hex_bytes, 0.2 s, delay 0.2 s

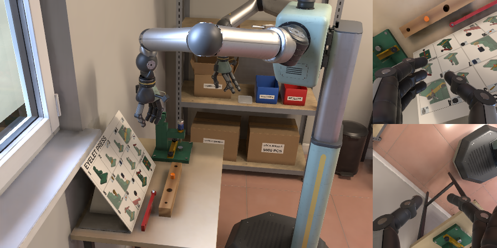R 193 741 1827, 0 100 0, 68 0 -74, 39, tips 0 -29 145, 23 102 129, 0 27 147, -23 102 129. L -136 656 1270, -2 100 1, -61 0 -79, 27, tips 0 24 145, 23 -20 146, 0 -20 147, -23 -20 146. Base. Camera 944, 1 47 88, 100 -1 0

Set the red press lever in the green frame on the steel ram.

800800800800800800B1A80080080080080080080080080080080080083C91983C7F77E14D2CEB8008458198007CC80B8007D880C8007CC80B800800800
